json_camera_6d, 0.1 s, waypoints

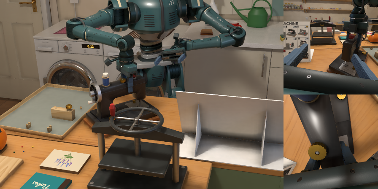R -65 -31 1811, 1 90 43, -51 -36 78, 44. L 124 -155 1910, -37 45 -81, -89 6 44, 110. Base. Camera 888, -3 -91 -42
{"right": {"position": [-0.065, -0.031, 1.811], "rotation": [-0.860, 0.229, -0.457, -0.511, -0.361, 0.781], "gripper": 0.044}, "left": {"position": [0.124, -0.155, 1.910], "rotation": [-0.248, -0.891, -0.379, -0.895, 0.061, 0.442], "gripper": 0.110}, "base": [0.000, 0.000, 0.000]}

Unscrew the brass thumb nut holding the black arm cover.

{"right": {"position": [-0.042, -0.031, 1.801], "rotation": [-0.890, 0.211, -0.405, -0.456, -0.361, 0.814], "gripper": 0.034}, "left": {"position": [0.127, -0.153, 1.909], "rotation": [-0.242, -0.891, -0.383, -0.896, 0.055, 0.440], "gripper": 0.110}, "base": [0.000, 0.000, 0.000]}
